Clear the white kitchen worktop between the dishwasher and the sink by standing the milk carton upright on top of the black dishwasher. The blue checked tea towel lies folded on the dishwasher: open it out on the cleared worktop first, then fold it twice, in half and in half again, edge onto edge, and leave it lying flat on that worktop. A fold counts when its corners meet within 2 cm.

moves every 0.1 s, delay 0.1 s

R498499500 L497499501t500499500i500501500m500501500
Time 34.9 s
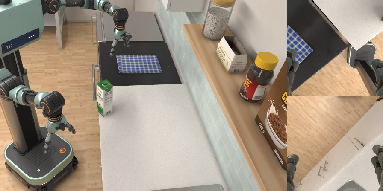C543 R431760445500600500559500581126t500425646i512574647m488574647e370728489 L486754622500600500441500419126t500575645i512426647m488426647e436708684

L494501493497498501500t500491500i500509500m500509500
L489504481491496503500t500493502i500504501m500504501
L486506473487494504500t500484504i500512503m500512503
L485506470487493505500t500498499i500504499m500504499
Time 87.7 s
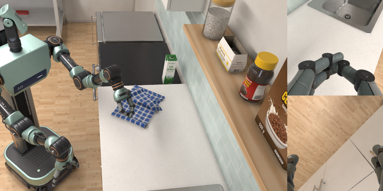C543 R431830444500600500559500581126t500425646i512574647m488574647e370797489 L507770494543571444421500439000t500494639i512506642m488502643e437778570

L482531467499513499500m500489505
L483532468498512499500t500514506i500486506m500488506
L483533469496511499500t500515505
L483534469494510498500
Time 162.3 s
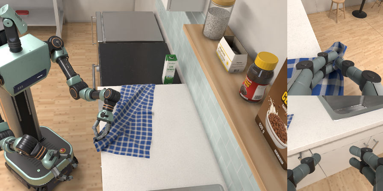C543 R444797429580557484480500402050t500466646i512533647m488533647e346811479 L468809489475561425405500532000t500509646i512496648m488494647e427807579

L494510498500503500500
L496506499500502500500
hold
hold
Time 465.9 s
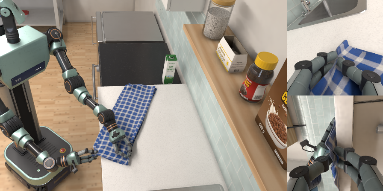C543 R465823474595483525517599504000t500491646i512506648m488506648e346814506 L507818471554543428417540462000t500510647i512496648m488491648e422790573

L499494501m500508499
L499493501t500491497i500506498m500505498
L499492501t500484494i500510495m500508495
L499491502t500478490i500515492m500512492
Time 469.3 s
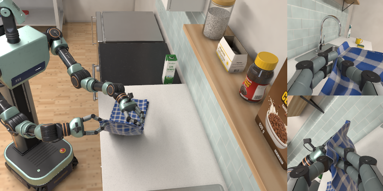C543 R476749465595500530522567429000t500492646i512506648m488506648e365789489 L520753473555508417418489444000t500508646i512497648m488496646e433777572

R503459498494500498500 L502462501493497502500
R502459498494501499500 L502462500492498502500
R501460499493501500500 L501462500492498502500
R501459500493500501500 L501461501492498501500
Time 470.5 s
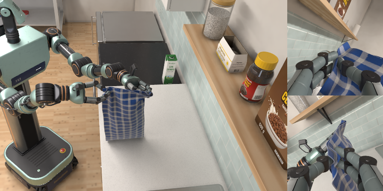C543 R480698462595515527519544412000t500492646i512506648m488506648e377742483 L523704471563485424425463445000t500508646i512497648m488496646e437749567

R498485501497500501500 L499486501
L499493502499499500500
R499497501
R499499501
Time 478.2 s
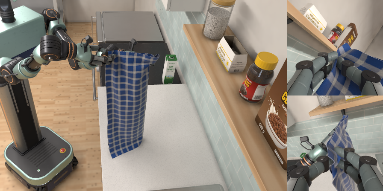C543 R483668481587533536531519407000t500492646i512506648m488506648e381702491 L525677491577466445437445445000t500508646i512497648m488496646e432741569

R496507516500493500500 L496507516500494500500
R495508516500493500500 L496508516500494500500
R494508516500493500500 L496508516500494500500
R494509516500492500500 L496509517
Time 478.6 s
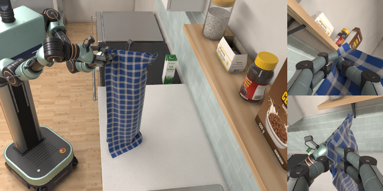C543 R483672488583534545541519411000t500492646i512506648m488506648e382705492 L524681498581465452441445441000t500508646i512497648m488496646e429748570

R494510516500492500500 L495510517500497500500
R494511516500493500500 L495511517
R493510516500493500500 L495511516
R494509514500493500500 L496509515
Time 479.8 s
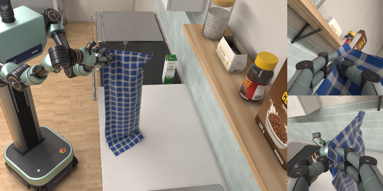C543 R479682501572534561558519421000t500492646i512506648m488506648e384714494 L520690511583465456444445438000t500508646i512497648m488496646e423761575

hold
hold
hold
hold
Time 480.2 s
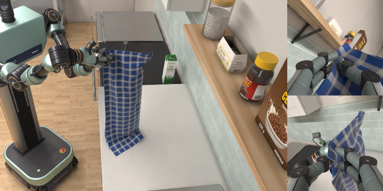C543 R479682501572534561558519421000t500492646i512506648m488506648e384714494 L520690511583465456444445438000t500508646i512497648m488496646e423761575

hold
R497497501 L499497500
R496495500 L499496500
R495493499 L498493501
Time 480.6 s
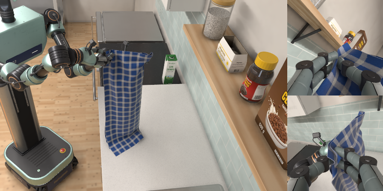C543 R479682501572534561558519421000t500492646i512506648m488506648e384714494 L520690511583465456444445438000t500508646i512497648m488496646e423761575

R495491498 L497491501
R494489498 L496490500
R494488498 L496489500
R494487498 L496488500
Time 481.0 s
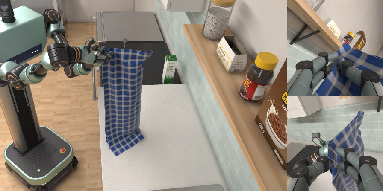C543 R478678500572534561558519421000t500492646i512506648m488506648e383711493 L519687511583465456444445438000t500508646i512497648m488496646e423759574

R494487498 L497488500
R494489497 L497489501
R495489498 L497490501
R496492499 L497492500
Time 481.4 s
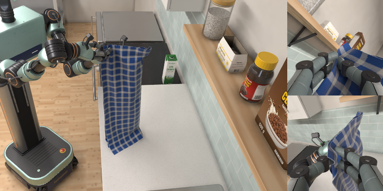C543 R477674499572534561558519421000t500492646i512506648m488506648e383707492 L518682511583465456444445438000t500508646i512497648m488496646e424757572

R496494500 L498494500
R496497500
hold
hold
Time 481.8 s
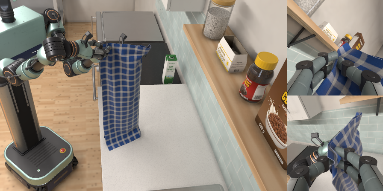C543 R476672498572534561558519421000t500492646i512506648m488506648e382705492 L517680511583465456444445438000t500508646i512497648m488496646e424756572

hold
hold
hold
hold
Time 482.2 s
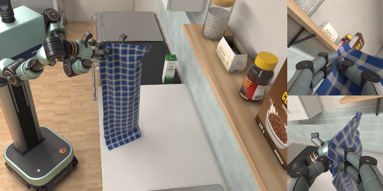C543 R476672498572534561558519421000t500492646i512506648m488506648e382705492 L517680511583465456444445438000t500508646i512497648m488496646e424756572

hold
hold
R497496500500501500500 L499497500500501501500
R497494500500502500500 L499494499500502501500
R496491500500503500500 L499491498501503500500
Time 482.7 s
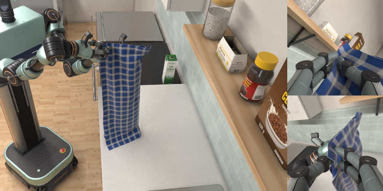C543 R476672498572534560557519420000t500492646i512506648m488506648e382705492 L517680510583465456444444439000t500508646i512497648m488496646e424756572

R495489499500504500500 L499489497501504500500
R494486498500506500500 L498486496500506500500
R494484496500507500500 L498484494500507500500
R492484494500506500500 L496485491500508500500
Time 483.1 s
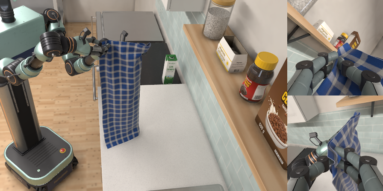C543 R476667497576534555552519417000t500492646i512506648m488506648e382704492 L516676509580465450440444443000t500508646i512497648m488496646e427754572

R490486491500506500500 L494486487500509500500
R488489487500505499500 L492489482501509500500
R486492484500503499500 L490492478501510500500
R485495482 L488496474500510500500
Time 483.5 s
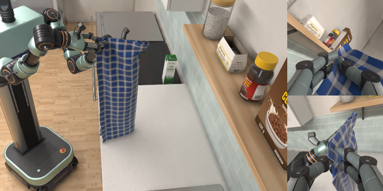C543 R473662493581534548545519413000t500492646i512506648m488506648e381703491 L514670503573465441433444451000t500508646i512497648m488496646e430749572

R484497480 L486496472500510500500
R483498479 L485497471501510500500
R483498479500500500500 L486498471501510500500
R483498480 L485498471500510500500
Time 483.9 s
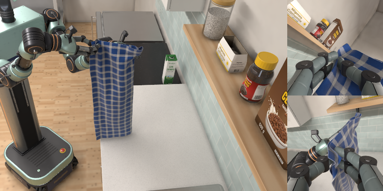C543 R466661484581534548544519412000t500492646i512506648m488506648e378703485 L509669491563466430427444461000t500508646i512497648m488496646e429746569

R483499480500501500500 L485498472500510500500
R482499480 L485498472501510500500
R482499481500502500500 L484498473502510501500
R482499481500503500500 L483498473503509501500
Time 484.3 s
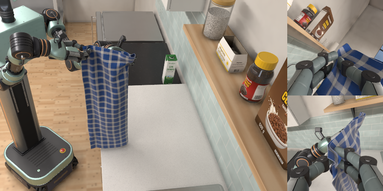C543 R459661474582534547543519412000t500492646i512506648m488506648e373703480 L502669478553466422422444472000t500508646i512497648m488496646e428741566

R482499481500503500500 L483498473504509501500
R481499481500503500500 L482498474504509501500
R481499481500504500500 L482498475504509502500
R482500481500504500500 L482499474504509502500
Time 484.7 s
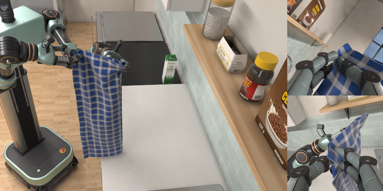C543 R452661465584534543538519410000t500492646i512506648m488506648e369704475 L495669465542471414420444479000t500508646i512497648m488496646e428734563

R482500482500504500500 L482498474504509502500
R482499483500504500500 L483498476504508502500
R483499484500504500500 L484498478504508501500
R486499486500503500500 L486499482503507501500
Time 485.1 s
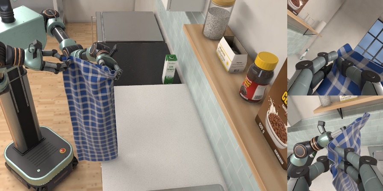C543 R444661456586534537533519407000t500492646i512506648m488506648e364706470 L488669453531478408419443487000t500508646i512497648m488496646e428724561

R490499490500502501500 L489499487502505501500
R493499494 L492499492502503501500
R495499498499501500500 L495498497502502501500
L497499500
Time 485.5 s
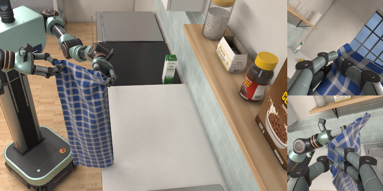C543 R440661450587534534529520406000t500492646i512506648m488506648e361706467 L483669445524482405419442491000t500508646i512497648m488496646e428715560

hold
hold
hold
hold
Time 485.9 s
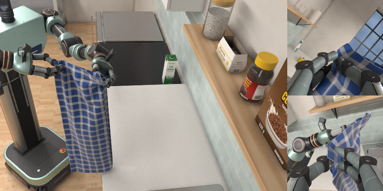C543 R439661450588534533528519406000t500492646i512506648m488506648e360706467 L482669444523483404419442491000t500508646i512497648m488496646e427713560

hold
R499498503 L498498504
hold
hold
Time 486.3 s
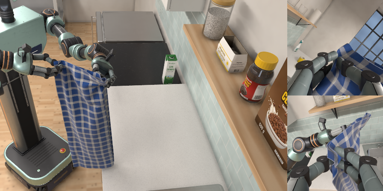C543 R439661450588534533528519406000t500492646i512506648m488506648e360706467 L482669444523483404419442491000t500508646i512497648m488496646e427713560

L499499504
hold
hold
hold
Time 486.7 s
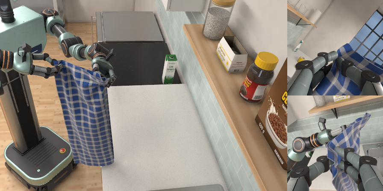C543 R439661450588534534528519406000t500492646i512506648m488506648e360706467 L482669444523483404419442491000t500508646i512497648m488496646e428713560

hold
hold
hold
hold
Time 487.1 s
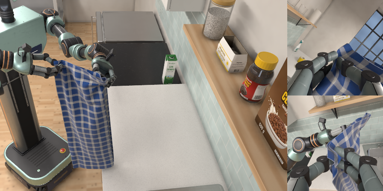C543 R439661450588534534528519406000t500492646i512506648m488506648e360706467 L482669444523483404419442491000t500508646i512497648m488496646e428713560

hold
hold
hold
hold
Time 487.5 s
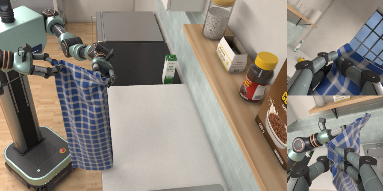C543 R439661450588534534528519406000t500492646i512506648m488506648e360706467 L482669444523483404419442491000t500508646i512497648m488496646e428713560

hold
hold
hold
hold
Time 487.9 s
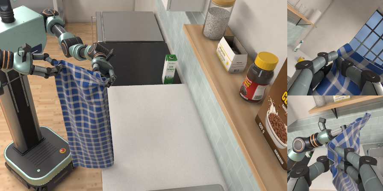C543 R439661450588534534528519406000t500492646i512506648m488506648e360706467 L482669444523483404419442491000t500508646i512497648m488496646e428713560

hold
hold
hold
hold
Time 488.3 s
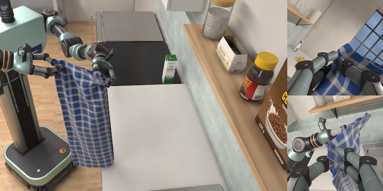C543 R439661450588534534528519406000t500492646i512506648m488506648e360706467 L482669444523483404419442491000t500508646i512497648m488496646e428713560

hold
hold
hold
R499500505 L498500505500501500500
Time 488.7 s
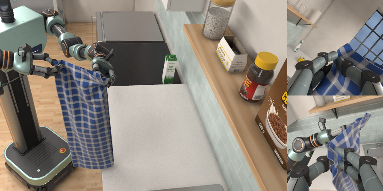C543 R439661450588534534528519406000t500492646i512506648m488506648e360706467 L482669444523483404419442491000t500508646i512497648m488496646e428713560

R499501507 L498501508500503500500
R499502510 L499503511500504500500
R499504513 L499504514499505500500
R498505515 L498505516499506499500
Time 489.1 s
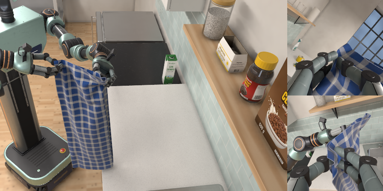C543 R439662452588534533528519406000t500492646i512506648m488506648e361708467 L482670446519483403419442494000t500508646i512497648m488496646e429716561

R498506517 L498506517499507499500
R498507517 L498507517498507500500
R498508517 L498508517497505500500
R499509517 L499510517495503499500
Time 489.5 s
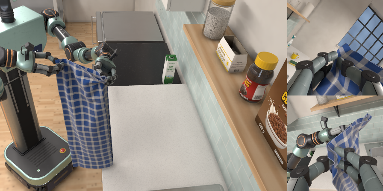C543 R439665458588534533528519406000t500492646i512506648m488506648e362714468 L482673452510481402419442503000t500508646i512497648m488496646e431723563

R500510516 L499511516494502499500
R500510516 L499512515493501500500
R500510516 L500511515493501500500
R501511515 L501511515494501499500
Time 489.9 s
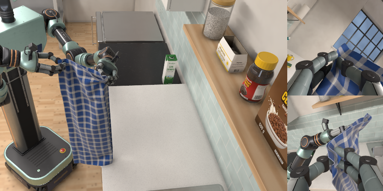C543 R439670464588534533528519406000t500492646i512506648m488506648e363722469 L482678458507473404419443510000t500508646i512497648m488496646e431735565

R503511514 L503511514495500499500
R505512514 L505513513
R506512513 L505512513498500500500
R506511511 L505510512
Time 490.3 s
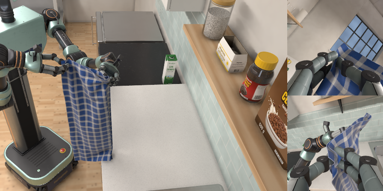C543 R440676470588534533528519406000t500492646i512506648m488506648e365728471 L484684464506467406418444514000t500508646i512497648m488496646e430743568

R505508509 L505508510
R503506508 L503506507
R501504506 L501504505
hold
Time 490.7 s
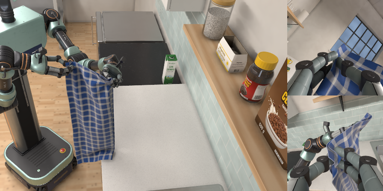C543 R443680474588534533528519406000t500492646i512506648m488506648e366732474 L486689467506466406418444515000t500508646i512497648m488496646e431746571

hold
hold
hold
hold
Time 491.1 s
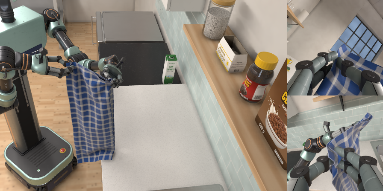C543 R443681474588534534528519406000t500492646i512506648m488506648e366733474 L486689468506466406418445515000t500508646i512497648m488496646e431747571

R499499501 L499498501
hold
hold
hold
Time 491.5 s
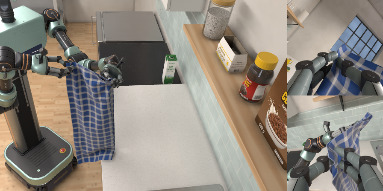C543 R443681474588534534528519406000t500492646i512506648m488506648e366733474 L486689468506465406418445515000t500508646i512497648m488496646e431746571

hold
hold
hold
hold
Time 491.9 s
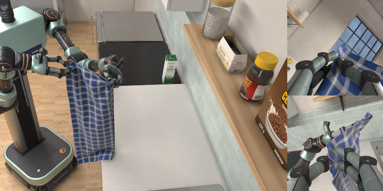C543 R443681474588534534528519406000t500492646i512506648m488506648e366733474 L486689467506466406418445515000t500508646i512497648m488496646e431746571

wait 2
R501499502 L501499502
R504499503 L504499503500498500500
R509499505 L508499505500497500500
R512499506 L511499506500496500500
R515499507 L515499507500495500500
